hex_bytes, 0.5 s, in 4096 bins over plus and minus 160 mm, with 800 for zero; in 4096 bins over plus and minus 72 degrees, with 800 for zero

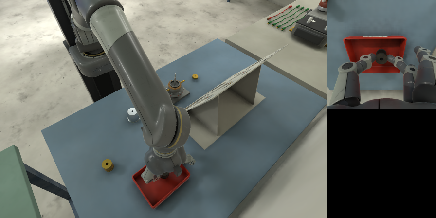R 6 583 188, 0 100 0, 82 0 57, 29, tips 0 -27 176, 30 95 176, 0 25 178, -30 95 176. Camera 631, 0 80 60, 100 -1 0

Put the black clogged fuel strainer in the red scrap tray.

7FC801829800800800E8D800800800800800800800800800800800800
